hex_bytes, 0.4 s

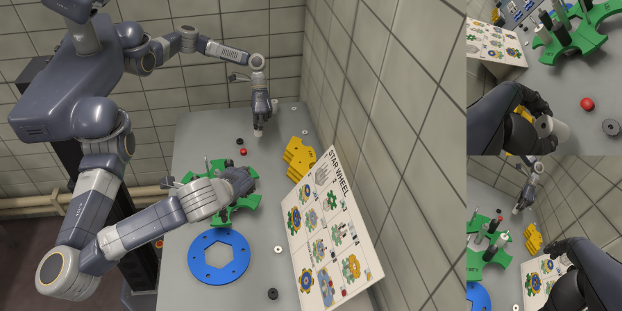R -46 658 537, 9 98 19, 41 -21 89, 96, tips 15 -12 123, 24 106 124, 6 106 126, -10 40 66, -21 39 60. L 34 858 1067, 0 100 0, -4 0 100, 25, tips 15 -25 124, 24 -64 125, 6 -65 125, -9 -40 58, -21 -40 53. Base. Camera 974, -5 69 72, 100 7 0

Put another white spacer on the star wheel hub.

8008008008008008000008008008008008008008008008008008008008008008009645A748E800800800E628067F37F980080F8018008008007FA7F57F47FC7F67F3800800800
